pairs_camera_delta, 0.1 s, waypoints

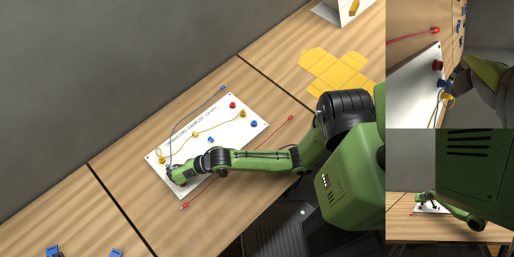R -79 154 1145, -54 -14 83, -68 65 -34, 2, tips 17 33 124, 17 57 125, 7 45 63, -11 43 55. Base. Camera 1104, -6 -50 -86

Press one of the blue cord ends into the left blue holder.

position x=+0 y=+0 z=+0 rotation rx=+0.1 ry=+0.0 rz=+0.2 grip=-2 thumb thumb_x=+2 thumb_y=+8 thumb_z=-2 index index_x=+0 index_y=-8 index_z=-3 middle middle_x=+0 middle_y=-1 middle_z=+1 ring ring_x=+0 ring_y=+0 ring_z=+0 | base forward=+0 left=+0 turn_left=+0.0
